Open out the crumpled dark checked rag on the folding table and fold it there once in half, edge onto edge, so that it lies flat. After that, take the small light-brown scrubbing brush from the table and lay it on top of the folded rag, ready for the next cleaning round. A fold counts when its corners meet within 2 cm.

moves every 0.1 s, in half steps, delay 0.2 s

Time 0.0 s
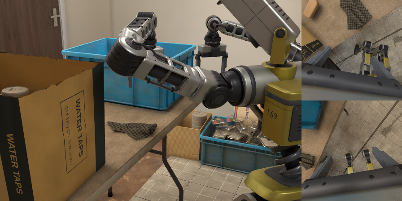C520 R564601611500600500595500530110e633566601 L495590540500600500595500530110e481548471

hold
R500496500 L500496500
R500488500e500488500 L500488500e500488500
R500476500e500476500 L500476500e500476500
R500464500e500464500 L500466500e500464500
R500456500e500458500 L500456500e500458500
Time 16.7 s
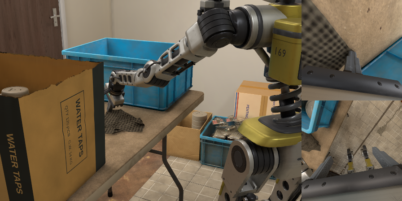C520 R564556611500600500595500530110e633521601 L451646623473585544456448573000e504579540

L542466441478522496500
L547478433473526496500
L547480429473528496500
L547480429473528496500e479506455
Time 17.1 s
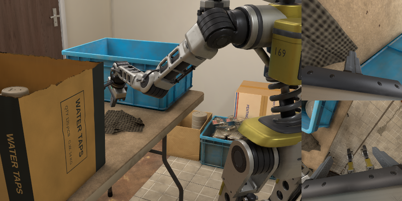C520 R564556611500600500595500530110e633521601 L457637615478590538463456582000e502587529

L547482429473528496500
L548492431472530494500
L548502431476532492500
L547510429478532491500
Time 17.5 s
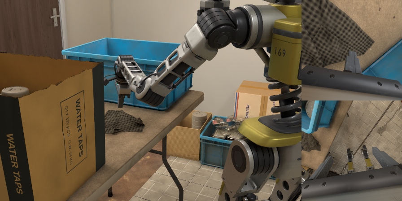C520 R564556611500600500595500530110e633521601 L467633600486596525480473594000e498589519

L549514428478532491500
L549514428478532491500
L548518431480530492500
L540532437486522494500
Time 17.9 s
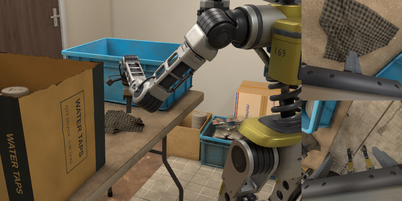C520 R564556611500600500595500530110e633521601 L477634585495599511501489599000e496590510

L533542450491514496500
L519530472495506498500
L506510490497502499500
hold
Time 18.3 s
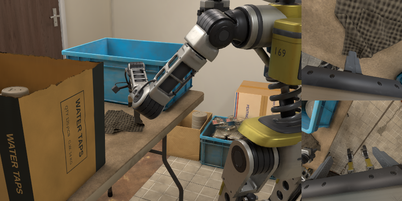C520 R564556611500600500595500530110e633521601 L486641572500600501518499598000e497592501

hold
L499518498
L497534495
L500532496
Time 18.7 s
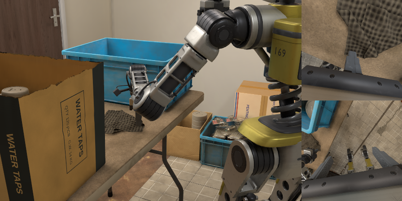C520 R564556611500600500595500530110e633521601 L487642571501600500519500598000e497592500

L501520497
hold
L503506496
L507506483500502500500
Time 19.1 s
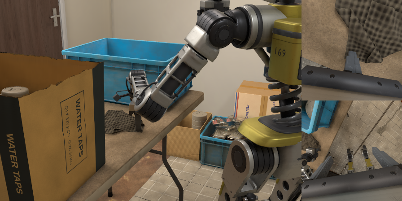C520 R564556611500600500595500530110e633521601 L486647570501600500519500598000e498593499

L513506469
L517506462500504500500
L514506461
L510506461498506501500
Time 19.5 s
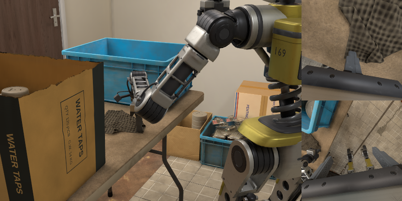C520 R564556611500600500595500530110e633521601 L488647567500600500519500598000e498593496

L507506461497508499500e492488462
L504506460499510498500
L497506459500510500500
L492506462498514501500
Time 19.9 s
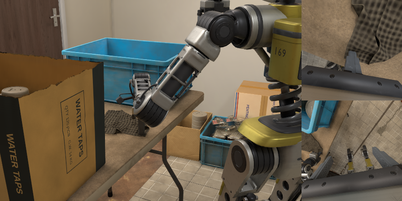C520 R564556611500600500595500530110e633521601 L490647560500600500524500597000e498592488

L484506463497518499500
L478506466497518499500
L474506471500518500500
L470506473500518500500
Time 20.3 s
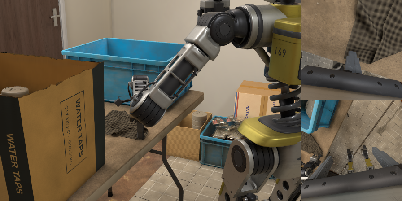C520 R564556611500600500595500530110e633521601 L488647552500600500533500594000e495589480

L469506475498516501500
L479506486
hold
L498506496500502500500
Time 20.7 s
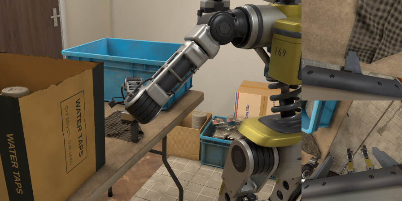C520 R564556611500600500595500530110e633521601 L483647547500600500545500589000e492584476

hold
hold
L494476505497510499500
L487450514497520499514
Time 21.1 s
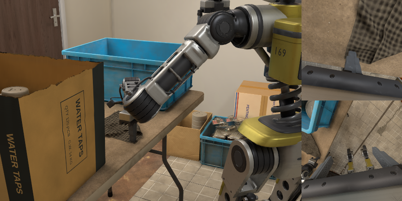C520 R564556611500600500595500530110e633521601 L481647546500600500547500588000e492583475

L470446533500530500510
L457460549500534500518
L449470558500536500500
L448476560500538500500
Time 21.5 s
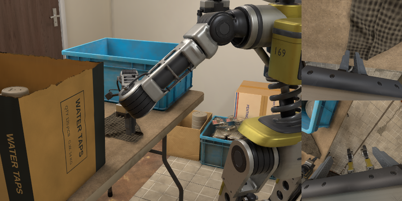C520 R564556611500600500595500530110e633521601 L478639550500600499558500582010e488580479

L449484558500538500500
L452494556500536500500
L454504555503536501500
L453508553503538501503
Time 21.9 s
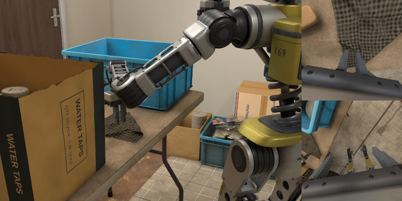C520 R564556611500600500595500530110e633521601 L467634562500600499578500563020e484578492

L453508553501538502500
L457508549500534500500
L475506531500522500500
L492502511
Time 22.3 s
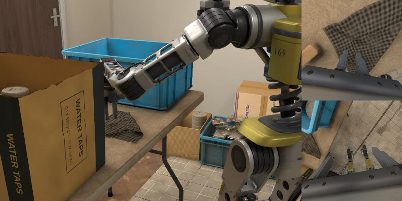C520 R564556611500600500595500530110e633521601 L457635574500600499592500539023e484577507

hold
hold
L478506493498500510492
L459510485496500518486
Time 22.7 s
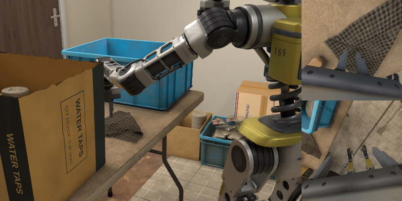C520 R564556611500600500595500530110e633521601 L454636578501600499595500530023e484576513

L451510482495500521500
L451510482495500521477
L452512484495500521500
L453516483496500518500
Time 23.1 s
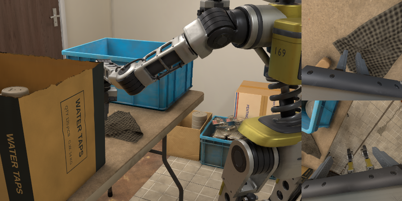C520 R564556611500600500595500530110e633521601 L447638575490599497595510530023e484575512

L462530488497500511500
L470544490
L484538495
L495522498
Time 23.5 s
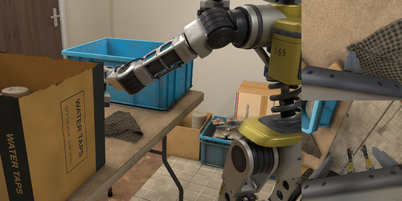C520 R564556611500600500595500530110e633521601 L438642572479597493593522529000e484575513

L498508501
L497506499
L488506495
L480506488
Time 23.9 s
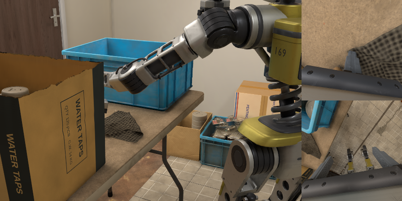C520 R564556611500600500595500530110e633521601 L435647571478597493593523529000e485576516

L475506486
L474506484
L475506486
L477506485
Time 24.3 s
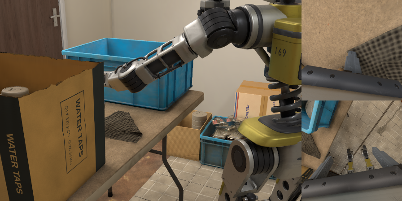C520 R564556611500600500595500530110e633521601 L432647570478597494593523529000e485575517

L486506489
L495506494
hold
hold
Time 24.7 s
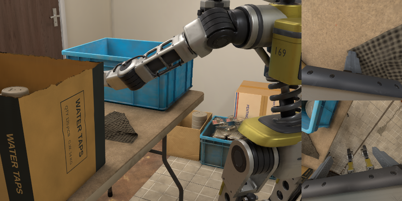C520 R564556611500600500595500530110e633521601 L428647568478597494593523529000e485574518

L504484500501500497500
L513464504503500492514
L533466512504504487510
L556484521506506481519
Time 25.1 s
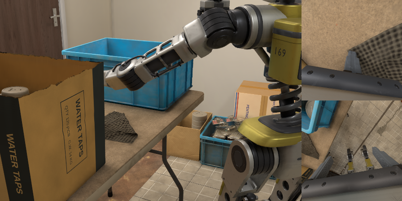C520 R564556611500600500595500530110e633521601 L428644568480598494593521529000e484574517

L567498526504508478500
L567504526504508478503
L557520520505506484500
L543534514504504491500
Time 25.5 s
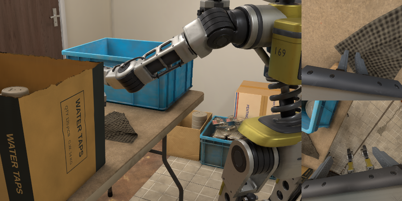C520 R564556611500600500595500530110e633521601 L440641572493600498597507525022e483574514

L524532508
L508520503499500498491
L503508501
L504506500500500500493
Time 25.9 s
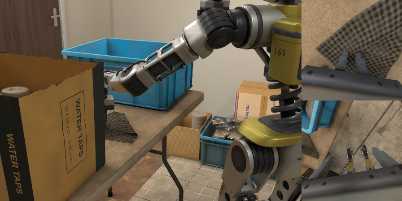C520 R564556611500600500595500530110e633521601 L447647575499600501597501523021e486577515

L507506501500500500493
L507506501500500500495
L510506502
L509504500
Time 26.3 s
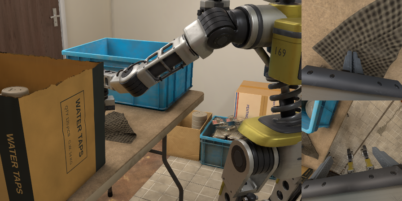C520 R564556611500600500595500530110e633521601 L448647575499600501597501523002e486578515

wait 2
L502506499
hold
L504500500
L521470505
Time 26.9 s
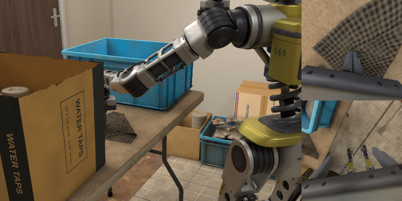C520 R564556611500600500595500530110e633521601 L450647575499600501597501523002e486578514

L535436511500498500500
L548424514
L557432516499498498500e490490489
L567444517497498499500
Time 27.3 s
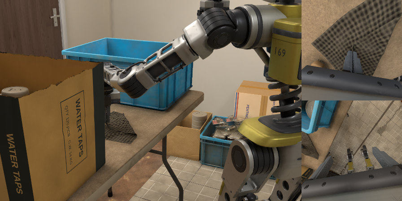C520 R564556611500600500595500530110e633521601 L455638577499600501597501524002e485578511

L574450521
L582464524499498498500
L584478524
L585494526500498500500
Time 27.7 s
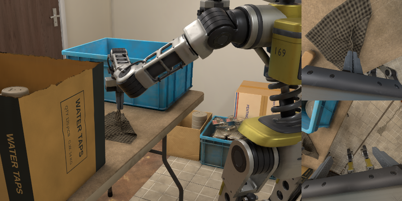C520 R564556611500600500595500530110e633521601 L469626581499600500597501525002e484577510

L585508526
L584522524500498500500
L579532523
L574544521
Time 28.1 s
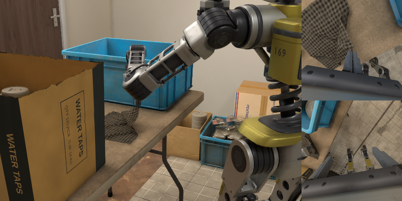C520 R564556611500600500595500530110e633521601 L488626586499600500597501526002e489581514

L566552520502498499500
L553554516
L538552512
L530552510
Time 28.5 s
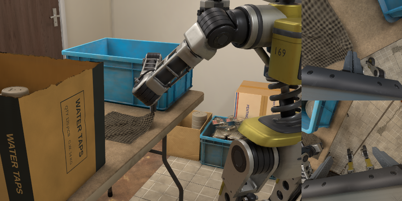C520 R564556611500600500595500530110e633521601 L503636591499600500596501527002e496587519

L528548506500498500500
L518530504
hold
hold
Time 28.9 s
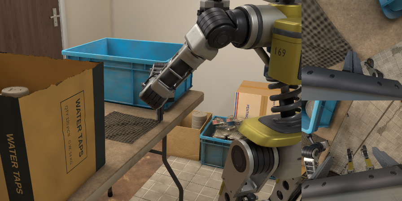C520 R564556611500600500595500530110e633521601 L509646592499600500596500528002e502591520

hold
hold
L494472492500486500500
L490446485500470500500
L486436476499464498500
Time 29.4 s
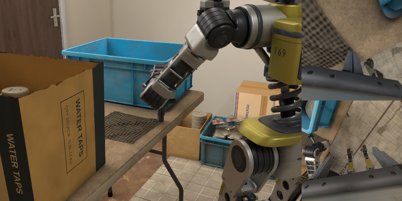C520 R564556611500600500595500530110e633521601 L510646592499600500596500529002e502591521

L483440471497464499500
L478442466498464501500
L476446463500464500500e470486473
L474450457499464498500e455472465
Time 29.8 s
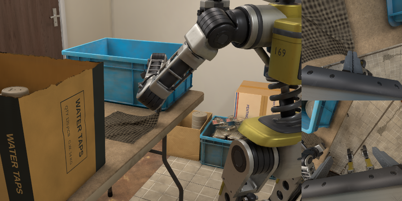C520 R564556611500600500595500530110e633521601 L506633587499600500585500553002e499590517

L472454454499464498500e449462461
L470460450500464500500e448456455
L469468448500466500500e450452449
L472478454499470498500e458454454
